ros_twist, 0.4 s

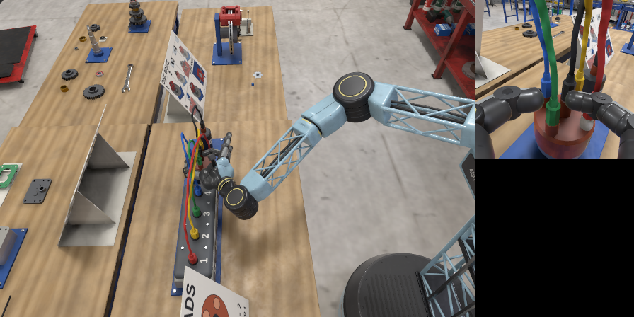R 933 -263 1008, 58 -79 -17, -81 -59 0, 22, tips 0 -24 158, 30 125 157, 0 22 160, -30 120 161. Camera 721 516 1928, 6 -64 -77, -100 -6 -3

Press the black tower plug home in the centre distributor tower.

twist: {linear: {x: -0.033, y: 0.019, z: 0.018}, angular: {x: 0.00, y: 0.00, z: 0.30}}
gripper: {position: 0.023}
thumb: {thumb_x: 0.000, thumb_y: 0.000, thumb_z: 0.000}
index: {index_x: 0.000, index_y: 0.000, index_z: 0.000}
middle: {middle_x: 0.000, middle_y: 0.000, middle_z: 0.000}
ring: {ring_x: 0.000, ring_y: -0.001, ring_z: 0.003}
